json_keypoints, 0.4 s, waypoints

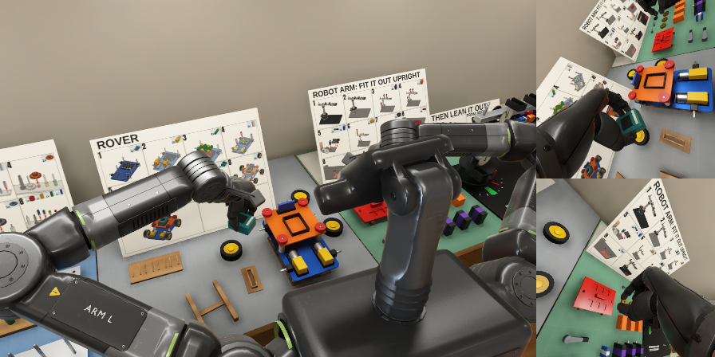R 454 -253 148, -6 -30 -95, 98 -18 0, 0, tips 15 36 125, 16 57 125, 6 44 74, -9 40 67, -21 39 60. L 422 127 147, 0 0 -100, -72 69 0, 34, tips 15 -22 124, 24 -72 125, 6 -72 125, -10 -43 56, -22 -42 51. Base. Camera -156 249 758, 73 -23 -64, -30 -95 0
{"right": {"points": [460.7, -217.1, 261.8, 444.0, -251.7, 147.6, 463.6, -255.3, 147.6], "thumb": [14.9, 36.0, 124.8], "index": [15.9, 57.1, 125.2], "middle": [6.1, 43.7, 74.3], "ring": [-9.4, 40.2, 66.5], "little": [-21.3, 39.5, 59.7]}, "left": {"points": [422.0, 126.9, 267.0, 401.9, 146.0, 147.1, 441.4, 108.5, 146.9], "thumb": [15.0, -22.4, 124.1], "index": [24.3, -71.7, 125.1], "middle": [6.1, -72.0, 124.8], "ring": [-9.9, -43.3, 55.7], "little": [-21.8, -41.8, 50.7]}, "base": [0.0, 0.0, 0.000]}

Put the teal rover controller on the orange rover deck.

{"right": {"points": [460.4, -217.4, 262.0, 443.4, -251.9, 147.8, 463.7, -255.6, 147.8], "thumb": [15.0, 36.1, 124.9], "index": [15.4, 57.3, 125.1], "middle": [5.8, 43.6, 74.2], "ring": [-9.5, 40.2, 66.5], "little": [-21.1, 39.4, 59.7]}, "left": {"points": [417.7, 42.2, 270.2, 411.8, 61.6, 150.2, 424.7, 23.3, 150.2], "thumb": [17.2, -44.8, 118.2], "index": [22.9, -60.2, 122.3], "middle": [6.2, -61.9, 121.4], "ring": [-10.1, -42.7, 55.9], "little": [-21.3, -41.4, 51.1]}}
